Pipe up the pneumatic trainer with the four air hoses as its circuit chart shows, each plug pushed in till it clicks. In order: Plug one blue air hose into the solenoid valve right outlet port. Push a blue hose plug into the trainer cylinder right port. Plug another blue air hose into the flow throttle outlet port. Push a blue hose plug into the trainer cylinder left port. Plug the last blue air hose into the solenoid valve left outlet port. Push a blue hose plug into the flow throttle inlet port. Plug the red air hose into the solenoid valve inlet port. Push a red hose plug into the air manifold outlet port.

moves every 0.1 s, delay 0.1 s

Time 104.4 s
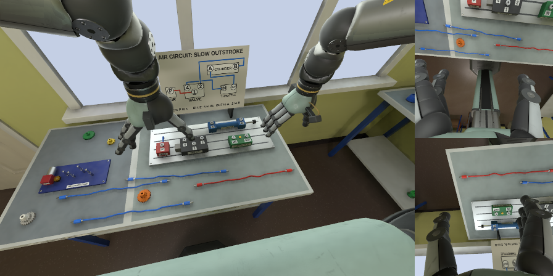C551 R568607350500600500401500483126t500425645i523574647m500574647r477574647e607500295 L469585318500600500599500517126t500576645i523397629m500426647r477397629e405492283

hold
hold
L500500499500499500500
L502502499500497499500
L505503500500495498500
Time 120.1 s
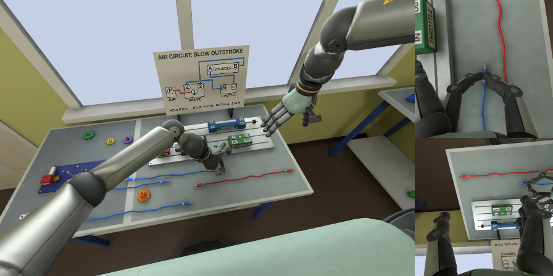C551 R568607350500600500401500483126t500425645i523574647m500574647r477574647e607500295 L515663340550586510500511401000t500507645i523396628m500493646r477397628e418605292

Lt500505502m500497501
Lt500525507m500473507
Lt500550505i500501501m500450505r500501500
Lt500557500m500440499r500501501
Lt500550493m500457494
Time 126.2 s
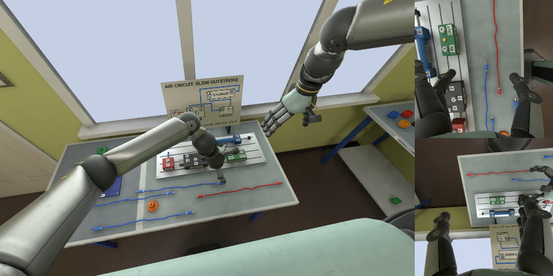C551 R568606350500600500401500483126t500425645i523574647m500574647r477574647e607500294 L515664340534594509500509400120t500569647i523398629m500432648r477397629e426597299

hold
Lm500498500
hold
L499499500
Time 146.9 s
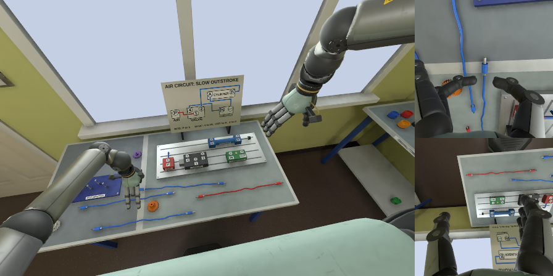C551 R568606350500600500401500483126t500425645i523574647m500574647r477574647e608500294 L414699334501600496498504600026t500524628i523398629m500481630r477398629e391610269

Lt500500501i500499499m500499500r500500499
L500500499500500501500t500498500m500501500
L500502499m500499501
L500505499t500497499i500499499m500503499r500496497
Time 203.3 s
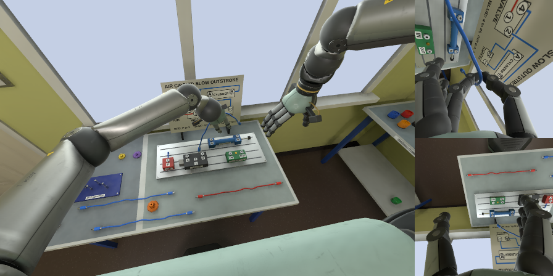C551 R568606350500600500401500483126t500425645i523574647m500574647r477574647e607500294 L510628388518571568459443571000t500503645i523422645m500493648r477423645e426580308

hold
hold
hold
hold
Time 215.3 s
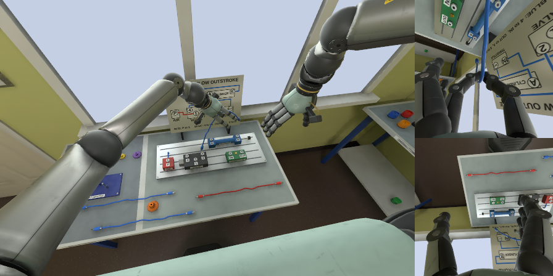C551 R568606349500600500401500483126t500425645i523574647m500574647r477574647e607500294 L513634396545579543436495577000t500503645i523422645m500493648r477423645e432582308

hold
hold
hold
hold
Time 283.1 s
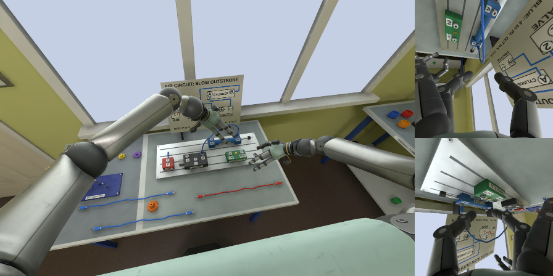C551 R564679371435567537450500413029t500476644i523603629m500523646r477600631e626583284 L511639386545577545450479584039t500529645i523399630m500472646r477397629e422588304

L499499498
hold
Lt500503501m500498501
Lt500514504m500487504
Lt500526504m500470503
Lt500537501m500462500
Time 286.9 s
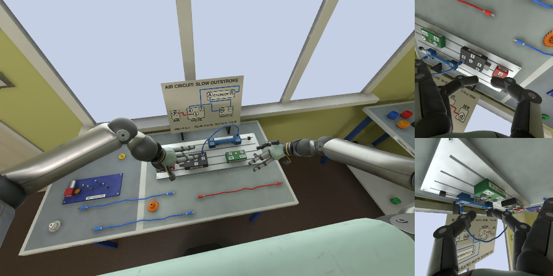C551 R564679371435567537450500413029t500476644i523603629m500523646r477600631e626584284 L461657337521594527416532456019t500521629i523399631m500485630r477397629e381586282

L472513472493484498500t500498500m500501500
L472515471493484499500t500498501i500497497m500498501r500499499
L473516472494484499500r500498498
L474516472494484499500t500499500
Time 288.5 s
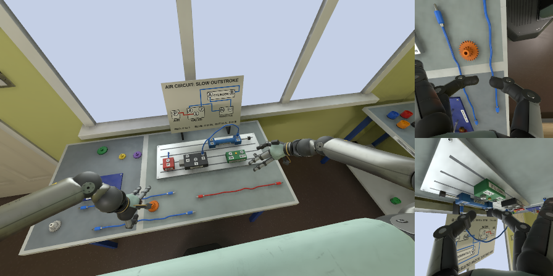C551 R564679372435567537450500413029t500476644i523603629m500523646r477600631e626584285 L423691300503600507498507400017t500519629i523397629m500484631r477401633e366591252

L493525493497483502500
L495522494497485502500
L497517496497489502500
L499509499499493501500
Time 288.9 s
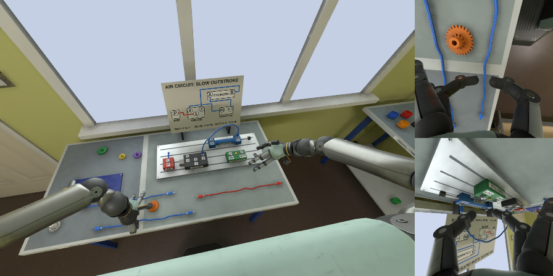C551 R564679372435567537450500413029t500476644i523603629m500523646r477600631e626584285 L421701298500600502519502402017t500519629i523397629m500484631r477401633e369596253

L500503499
hold
hold
hold
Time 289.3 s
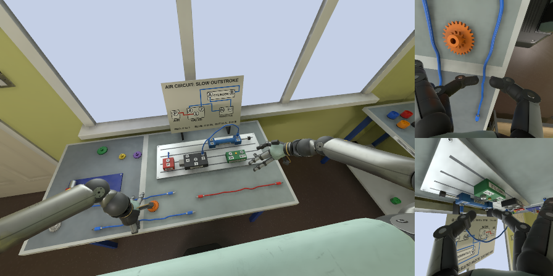C551 R564679372435567537450500413029t500476644i523603629m500523646r477600631e626584285 L421702298499600502522502402017t500519629i523397629m500484631r477401633e369597253

hold
hold
L500500500
hold
L500500500
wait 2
L500503499
L499506499
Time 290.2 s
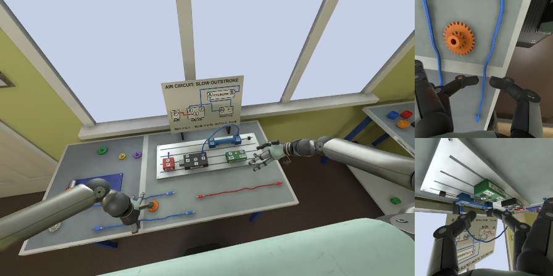C551 R564679372435567537450500413029t500476644i523603629m500523646r477600631e626584285 L421702298499600502522502402017t500519629i523397629m500484631r477401633e370597253

L499510499500499500500
L499513499
L499514500500499500500
L499513500500499500500
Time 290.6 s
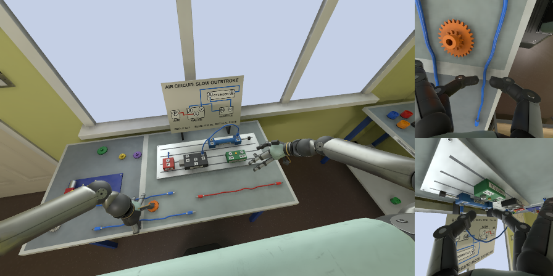C551 R564679372435567537450500413029t500476644i523603629m500523646r477600631e626584285 L421707298499600502523502403017t500519629i523397629m500484631r477401633e371599253

L499510499500499500500
L499507499500499500500
L499505499r500495496
Lr500495495
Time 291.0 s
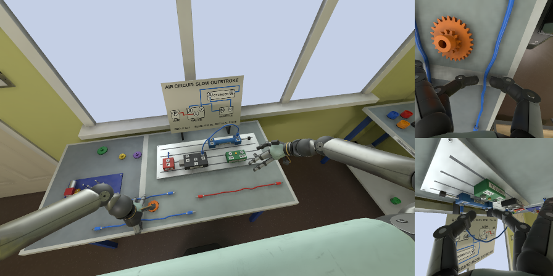C551 R564679372435567537450500413029t500476644i523603629m500523646r477600631e625584285 L421711299499600503524503403017t500519629i523397629m500484631r477399630e372601253

hold
hold
Lt500499501m500502500r500499499
Lt500496501m500505500r500501500
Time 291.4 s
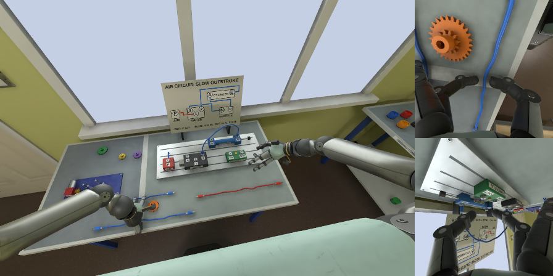C551 R564680372435567537450500413029t500476644i523603629m500523646r477600631e625584285 L421711298499600503525503403017t500518628i523397629m500484631r477397629e372601253

hold
Lt500496501m500505500
Lt500496500m500505500
Lm500505500
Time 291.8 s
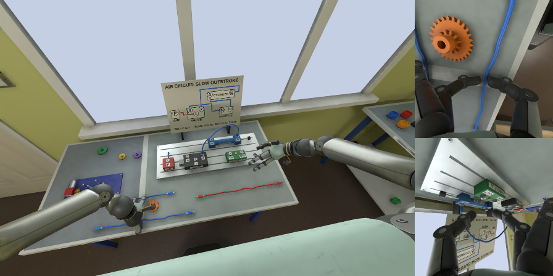C551 R564679372435567537450500413029t500476644i523603629m500523646r477600631e625584285 L421711299499600503525503403008t500514629i523397629m500489631r477398630e372601253

Lt500496500m500505500r500499499
Lm500505500
Lt500496500m500505500
Lt500496500m500506499
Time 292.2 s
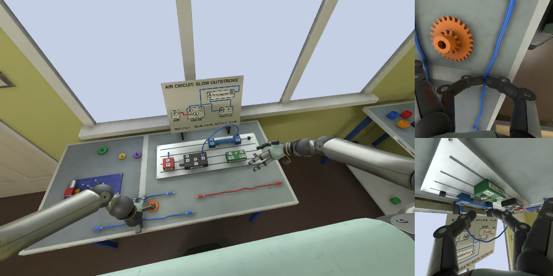C551 R564679372435567537450500413029t500476644i523603629m500523646r477600631e625584285 L421711299499600503525503403001t500512629i523397629m500493631r477398630e372601253

L498500498t500499499m500502498
L498497498t500497498i500503503m500506496r500501501
L498495499t500496497i500506505m500507495r500504504
L499492499i500506505r500506505
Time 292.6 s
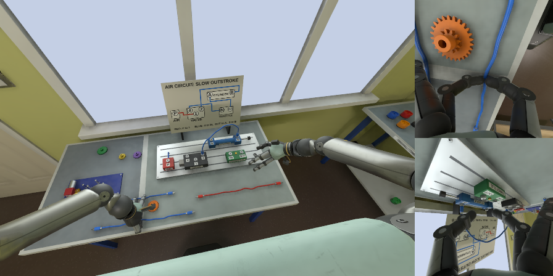C551 R564679372435567537450500413029t500476644i523603629m500523646r477600631e626584285 L420710298499600502524502403000t500511629i523398630m500493631r477399631e372600253

L500490498i500506505m500507496r500507505
L500491499i500506505r500505504
L500494499i500506505r500506504
Lr500506504
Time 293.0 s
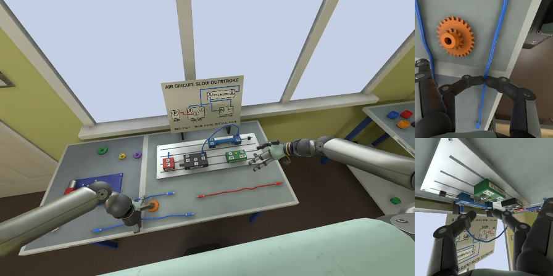C551 R564679372435567537450500413029t500476644i523603629m500523646r477600631e626584285 L420706298499600502525502403000t500511629i523406636m500493631r477406637e371599253

Li500502501r500503502
Lr500504502
Li500501500
L500499499i500504502r500503502
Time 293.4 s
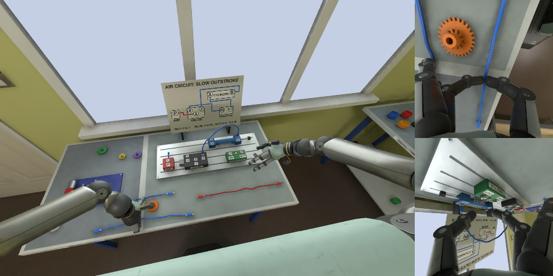C551 R564679372435567537450500413029t500476644i523603629m500523646r477600631e626584285 L421706298499600502525502403000t500511629i523409639m500493631r477412640e371599253

L500496499i500505503r500504502
L500493500i500506503
L499491500i500505503r500502501
L499491499i500504502r500502501
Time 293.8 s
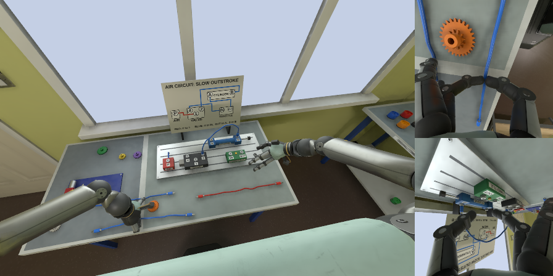C551 R564679372435567537450500413029t500476644i523603629m500523646r477600631e626584285 L421704298499600502525502403000t500511629i523415642m500493631r477417643e370598253

L500490499
L499490499
L499490499
L500490499e497495504
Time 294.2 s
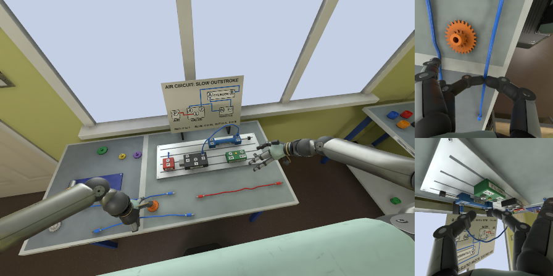C551 R564679372435567537450500413029t500476644i523603629m500523646r477600631e626584285 L420700298499600502525502403000t500511629i523418643m500493631r477418643e369597252

L500490499
R500499499 L500490499
L500491499
L500491498
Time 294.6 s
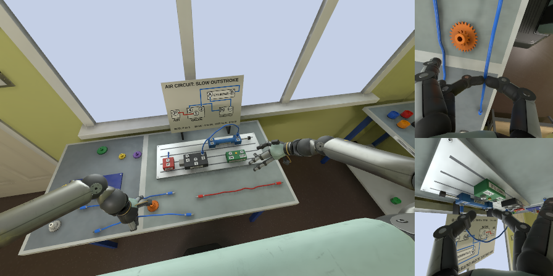C551 R565679372435567537450500413029t500476644i523603629m500523646r477600631e626584284 L421696298499600502524502403000t500511629i523418643m500493631r477418643e368594253

L499490499
L499490499
L500490499
L500490499
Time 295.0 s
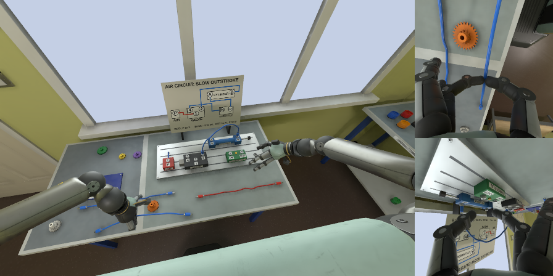C551 R565679372435567537450500413029t500476644i523603629m500523646r477600631e626584284 L421692298499600502525502403000t500511629i523418643m500493631r477418643e367593253

L500490500
L500491499
L500491499
L500491499
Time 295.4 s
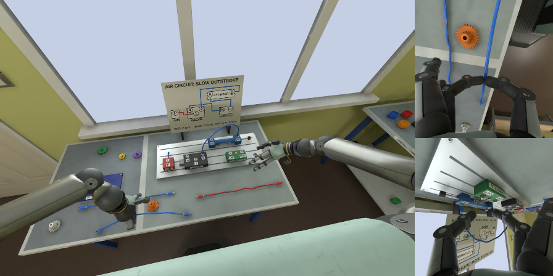C551 R565679372435567537450500413029t500476644i523603629m500523646r477600631e626584284 L421688298499600502524502403000t500511629i523418643m500493631r477418643e366591254

L500494499
hold
hold
hold
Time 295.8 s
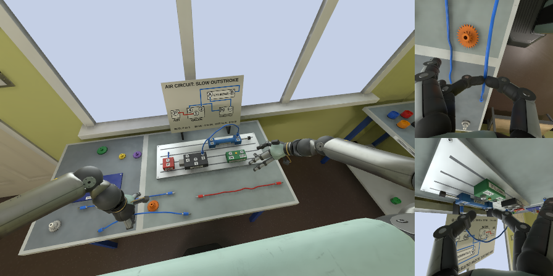C551 R565679372435567537450500413029t500476644i523603629m500523646r477600631e626584284 L421686298499600502524502403000t500511629i523418643m500493631r477418643e366591254

hold
hold
hold
L499499499
hold
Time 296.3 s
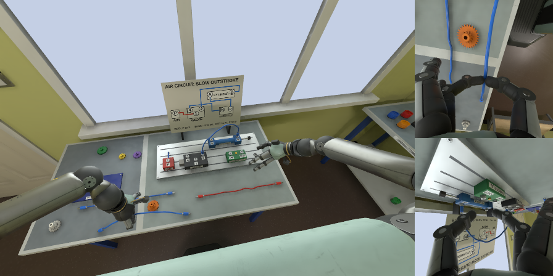C551 R565679372435567537450500413029t500476644i523603629m500523646r477600631e626584284 L421686298499600502525502403000t500511629i523418643m500493631r477418643e366591254

hold
hold
hold
hold
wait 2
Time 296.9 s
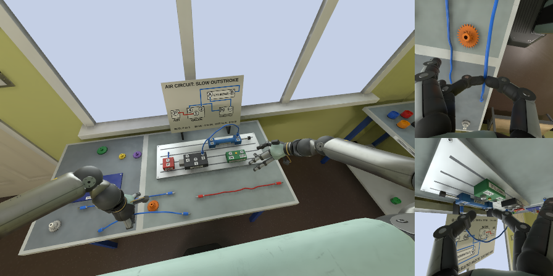C551 R565679372435567537450500413029t500476644i523603629m500523646r477600631e626584284 L421686298499600502525502403000t500511629i523418643m500493631r477418643e366591254

hold
hold
hold
hold
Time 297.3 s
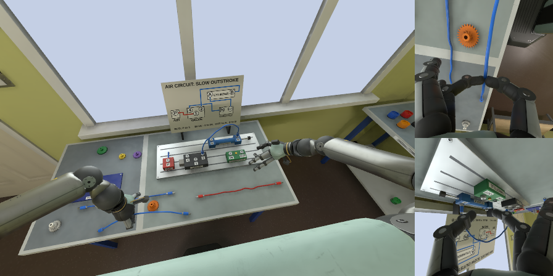C551 R565679372435567537450500413029t500476644i523603629m500523646r477600631e626584284 L421686298499600502525502403000t500511629i523418643m500493631r477418643e366591254

L501495500501501500500
L503490500501503500500
L504486502502504500500
L506483503503505500500e498490508
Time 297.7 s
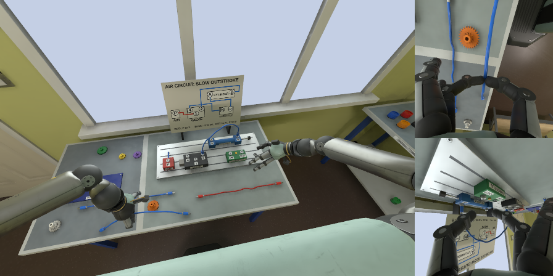C551 R565679372435567537450500413029t500476644i523603629m500523646r477600631e626584284 L422682299499600503521503402000t500511629i523418643m500493631r477418643e366590254

L506481503503506500500e497486512
L506481503502506501500e498485513
L507482504502506501500e499486514
L507482505503506500500e499485514
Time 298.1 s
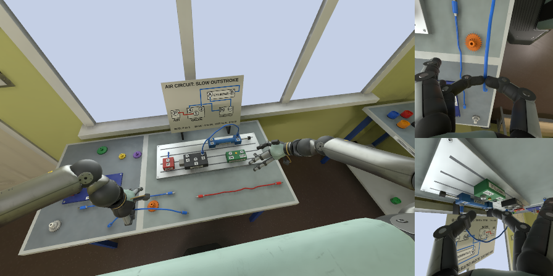C551 R565679372435567537450500413029t500476644i523603629m500523646r477600631e626584285 L425675301499600508512508401000t500511629i523418643m500493631r477418643e365584259

L507482504503505500500e499485513
L507482504502505500500e500485513
L507482505502506500500e501484513
L506483506503506500500e501484513
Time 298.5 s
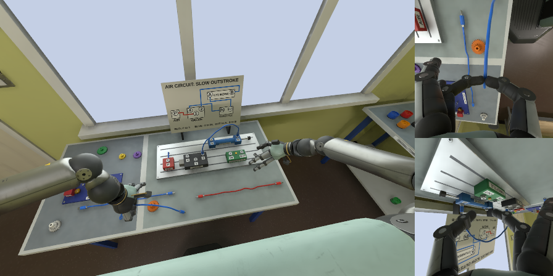C551 R564679372435567537450500413029t500476644i523603629m500523646r477600631e626584284 L428667303500599512504512401000t500511629i523418643m500493631r477418643e364577264

L507483507503505500500e501484513
L507483506503505500500e502484513
L507483507503504500500e502482513
L507484508503504500500e502482513
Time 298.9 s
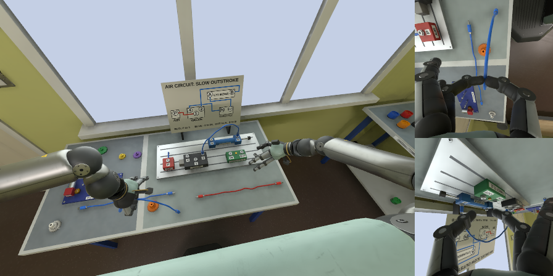C551 R565679372435567537450500413029t500476644i523603629m500523646r477600631e626584284 L431660307501599516497516401000t500511629i523418643m500493631r477418643e365570270

L507483508503504500500e503483512
L506484508503503500500
L507484509503503499500
L507485510503503499500e503487509
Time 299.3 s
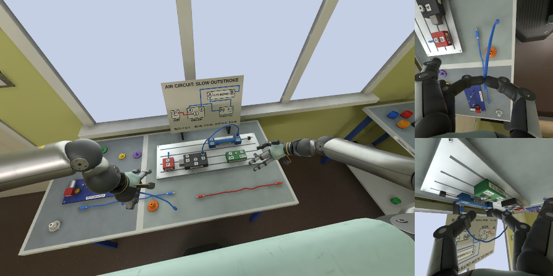C551 R564679372435567537450500413029t500476644i523603629m500523646r477600631e626584284 L434653311502598521492521403000t500511629i523418643m500493631r477418643e366564273

L507484511503503500500e504482512
L507485510503503500500
L507486510503504499500
L507486510504504499500
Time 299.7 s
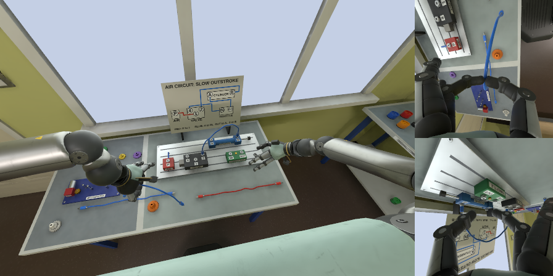C551 R564680372435567537450500413029t500476644i523603629m500523646r477600631e626584284 L437647316504597525487525404000t500511629i523418643m500493631r477418643e367559277

L507485511504503500500
L507486511503503500500e505491509
L506487512503503500500
L506488512503503499500
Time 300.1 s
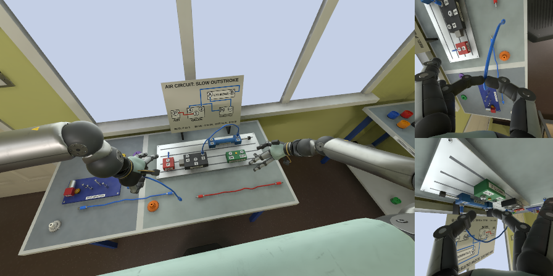C551 R565679372436567537450500413029t500476644i523603629m500523646r477600631e626583284 L441640322505595530482530406000t500511629i523418643m500493631r477418643e369555280

L505490509502503499500
L503493505502502500500
L501496502
L500498500
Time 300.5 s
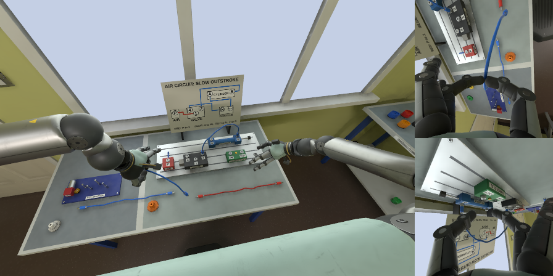C551 R565679372435567537450500413029t500476644i523603629m500523646r477600631e626583284 L443638325507595532480532408000t500511629i523418643m500493631r477418643e370554281

hold
hold
hold
hold
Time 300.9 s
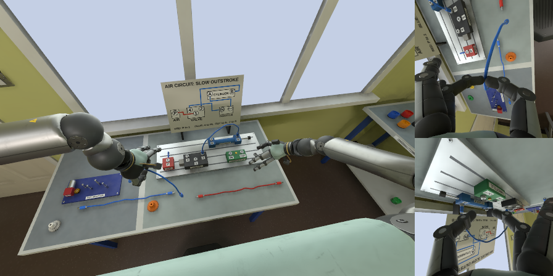C551 R565679372435567537450500413029t500476644i523603629m500523646r477600631e626583284 L443638325506595532480533408000t500511629i523418643m500493631r477418643e370554281

hold
hold
hold
hold
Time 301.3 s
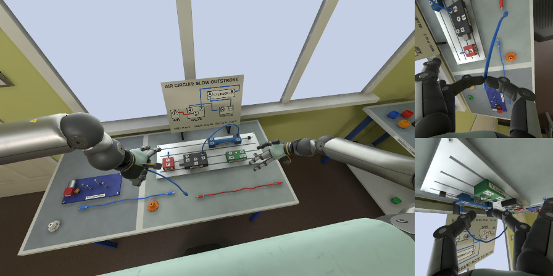C551 R564679372435567537450500413029t500476644i523603629m500523646r477600631e626583284 L443638325507595532480533408000t500511629i523418643m500493631r477418643e370554281

hold
hold
hold
hold
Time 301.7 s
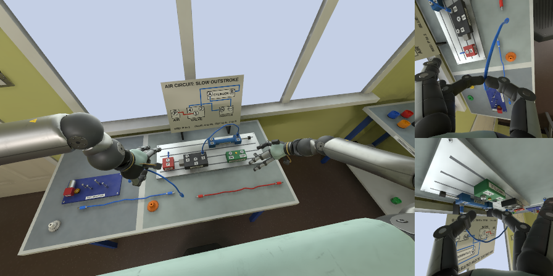C551 R564679372435567537450500413029t500476644i523603629m500523646r477600631e626583284 L443638325506595532480533408000t500511629i523418643m500493631r477418643e370554281

hold
hold
hold
hold
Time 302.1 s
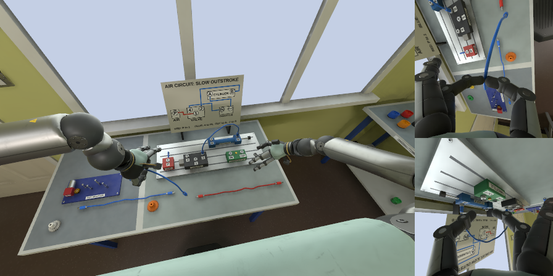C551 R564679372435567537450500413029t500476644i523603629m500523646r477600631e626583284 L443638325506595532480533408000t500511629i523418643m500493631r477418643e370554281

hold
hold
hold
hold
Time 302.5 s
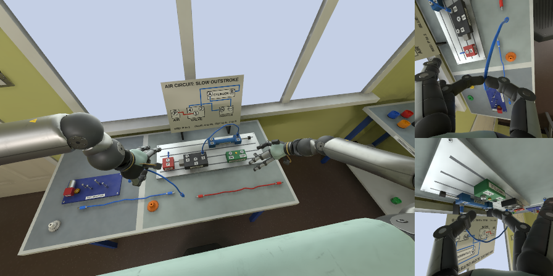C551 R565679372435567537450500413029t500476644i523603629m500523646r477600631e626583284 L443638325506595532480533408000t500511629i523418643m500493631r477418643e370554281

hold
hold
hold
hold
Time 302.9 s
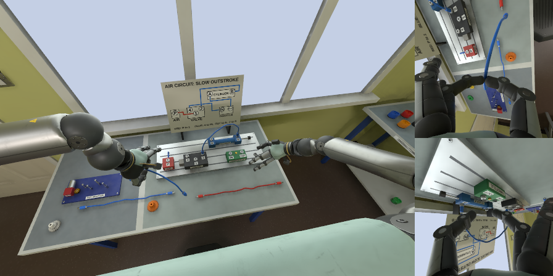C551 R565679372435567537450500413029t500476644i523603629m500523646r477600631e626583284 L443638325507595532480533408000t500511629i523418643m500493631r477418643e370554281

hold
hold
hold
hold
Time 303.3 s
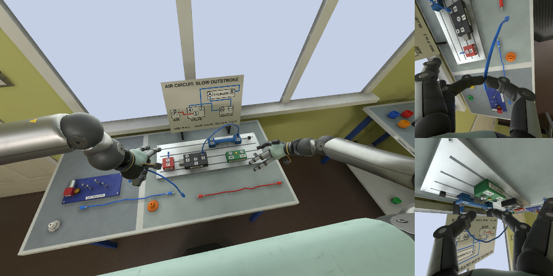C551 R565679372435567537450500413029t500476644i523603629m500523646r477600631e626583284 L443638325506595532480533408000t500511629i523418643m500493631r477418643e370554281

hold
hold
hold
hold
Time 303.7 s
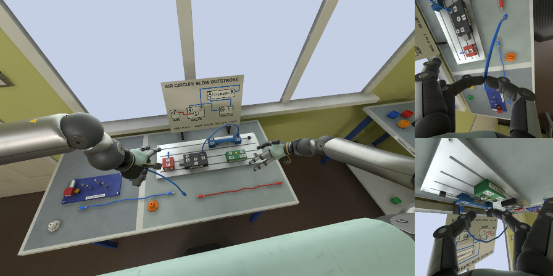C551 R565679372435567537450500413029t500476644i523603629m500523646r477600631e626583284 L443638325507595532480533408000t500511629i523418643m500493631r477418643e370554281

hold
hold
hold
hold
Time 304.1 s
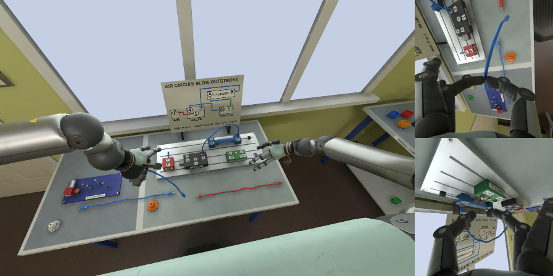C551 R565679372435567537450500413029t500476644i523603629m500523646r477600631e626583284 L443638325507595532480533408000t500511629i523418643m500493631r477418643e370554281

hold
hold
hold
hold
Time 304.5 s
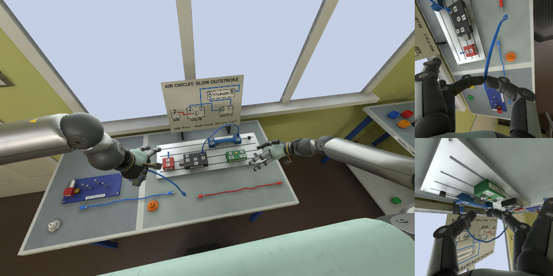C551 R565679372435567537450500413029t500476644i523603629m500523646r477600631e626583284 L443638325507595532480533408000t500511629i523418643m500493631r477418643e370554281

hold
hold
hold
hold
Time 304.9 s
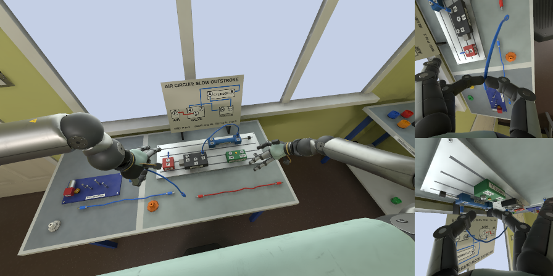C551 R565679372435567537450500413029t500476644i523603629m500523646r477600631e626583284 L443638325507595532480533408000t500511629i523418643m500493631r477418643e370554281

hold
hold
hold
hold
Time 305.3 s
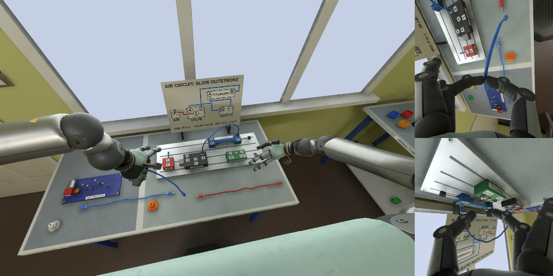C551 R565679372435567537450500413029t500476644i523603629m500523646r477600631e626583284 L443638325506595532480533408000t500511629i523418643m500493631r477418643e370554281

hold
hold
hold
hold
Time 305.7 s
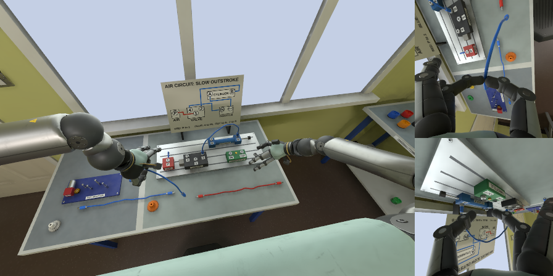C551 R565679372435567537450500413029t500476644i523603629m500523646r477600631e626583284 L443638325506595532480533408000t500511629i523418643m500493631r477418643e370554281

hold
hold
hold
hold
